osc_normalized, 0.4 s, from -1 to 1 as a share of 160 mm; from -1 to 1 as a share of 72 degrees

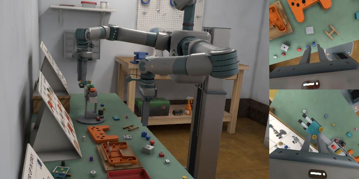R 656 -3 170, 0 0 -100, -72 70 0, 27. L 327 434 72, 0 0 -100, 5 -100 0, 29. Base. Camera 491 1651 503, -9 -97 -22, -100 8 6

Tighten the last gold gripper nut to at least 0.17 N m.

[-0.002, -0.002, 0.000, -0.001, 0.000, -0.237, 1.00, 0.000, 0.000, 0.000, 0.000, 0.000, 0.000, 0.55, 0.000, 0.000, 0.000]
